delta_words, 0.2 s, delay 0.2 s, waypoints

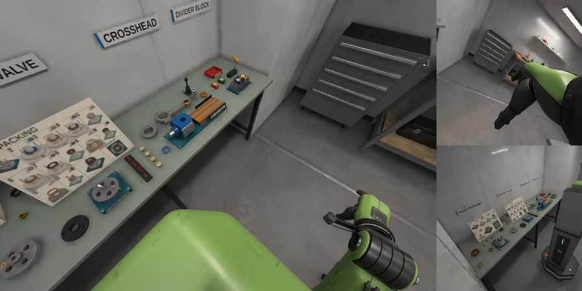R 414 492 98, 24 94 24, 71 -34 61, 72, tips 15 -12 123, 15 106 124, 6 43 74, -10 40 66. Base. Head 42 56. Camera 696, 0 83 55, 100 0 0

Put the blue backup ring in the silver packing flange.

R right 0 cw 1 close 1t500500500i500500500m500500500r500500500 B499500600
